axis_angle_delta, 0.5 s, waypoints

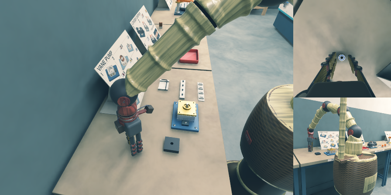R 704 130 26, 0 0 -100, 62 -79 0, 42. Camera 585 487 613, 11 -73 -67, -99 -11 -4

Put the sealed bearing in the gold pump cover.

position: 0.0 0.1 0.0; rotation: 0.96 -0.02 0.27 0.2; gripper: 1.5
